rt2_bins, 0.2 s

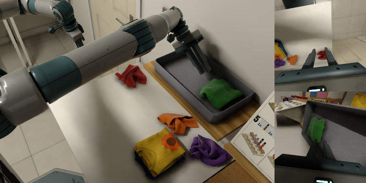R 837 -219 431, 20 -71 -67, -19 64 -74, 27. L 484 274 343, 21 0 -98, 0 100 0, 40. Base. Camera 176 -716 1115, 37 58 -73, 84 -54 0

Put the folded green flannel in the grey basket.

0 129 127 124 128 128 128 202 128 128 128 128 128 128 174 128 128 128
